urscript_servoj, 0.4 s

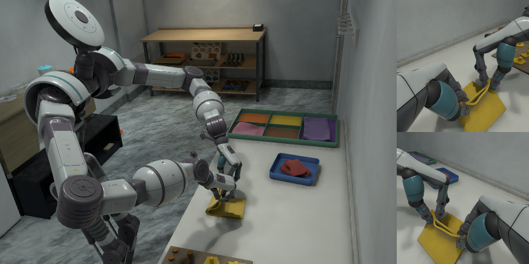R joints 80 56 -89 113 53 -42 62, 626 -110 103, -15 34 -93, 97 24 -7, 0, tips 21 42 155, 28 63 155, 5 61 154. L joints 83 42 -91 108 55 -44 59, 628 -14 105, -21 -31 -93, -91 41 7, 0, tips 22 -43 155, 30 -64 155, 6 -64 155. Torso joints 531. Base. Camera 842 -1306 1024, -21 87 -45, 98 20 -7
servoj([1.4031, 0.9693, -1.5572, 1.9741, 0.9206, -0.7327, 1.0904]) # right
rq_move(255) # right
set_thumb([0.021, 0.042, 0.155]) # right
set_index([0.028, 0.063, 0.155]) # right
set_middle([0.005, 0.061, 0.154]) # right
servoj([1.4467, 0.7414, -1.5881, 1.8937, 0.9573, -0.7670, 1.0279]) # left
rq_move(255) # left
set_thumb([0.022, -0.043, 0.155]) # left
set_index([0.030, -0.064, 0.155]) # left
set_middle([0.006, -0.064, 0.155]) # left
set_torso([0.531])
set_base([0.000, 0.000, 0.0000])

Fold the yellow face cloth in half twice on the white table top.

servoj([1.4629, 0.8887, -1.5949, 1.7850, 1.2195, -0.7436, 0.8917]) # right
set_thumb([0.025, 0.082, 0.139]) # right
set_index([0.028, 0.040, 0.145]) # right
set_middle([0.006, 0.054, 0.150]) # right
servoj([1.4898, 0.6613, -1.6123, 1.6981, 1.2445, -0.7787, 0.8421]) # left
set_thumb([0.026, -0.081, 0.139]) # left
set_index([0.028, -0.040, 0.144]) # left
set_middle([0.007, -0.053, 0.148]) # left
set_base([0.000, 0.000, -0.0002])
